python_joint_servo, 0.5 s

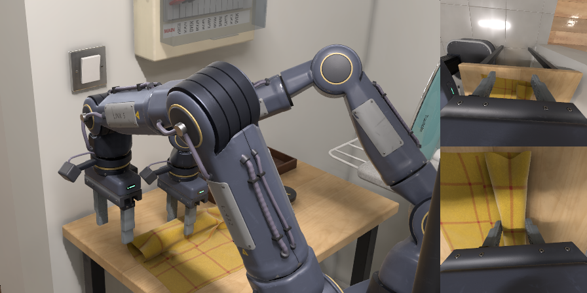R joints -26 53 10 76 -30 63 -41, 508 53 38, 6 0 -100, 100 0 6, 45. L joints -11 18 -10 93 -18 70 -82, 458 252 135, 0 0 -100, 100 -1 0, 70. Torso joints 455. Base. Camera -320 760 722, 65 -64 -42, -69 -72 4
right.servo_j([-0.459, 0.918, 0.177, 1.332, -0.522, 1.105, -0.713])
right.gripper.move(0.045)
left.servo_j([-0.199, 0.320, -0.179, 1.626, -0.313, 1.225, -1.439])
left.gripper.move(0.070)
torso.move(0.455)
base.move(0.000, 0.000, 0.000)

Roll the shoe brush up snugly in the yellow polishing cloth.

right.servo_j([-0.659, 0.789, -0.004, 1.646, -0.800, 0.747, -0.370])
right.gripper.move(0.039)
